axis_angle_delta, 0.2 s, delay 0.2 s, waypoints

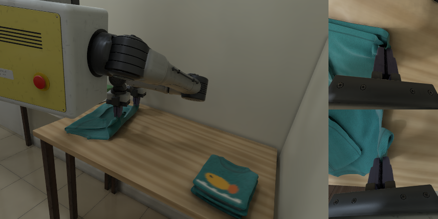R 316 -80 95, -2 -2 -100, 12 -99 2, 3. L 593 -61 47, 4 -2 -100, -2 -100 1, 2. Base. Camera -511 -475 533, 90 20 -40, 27 -96 12

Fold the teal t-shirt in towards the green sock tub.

right position: 0.1 3.5 1.1; rotation: -0.50 0.22 -0.84 10.4; gripper: 0.2
left position: 0.0 1.5 0.6; rotation: -1.00 0.02 0.00 5.0; gripper: 0.0
base: 0.0 0.0 0.0
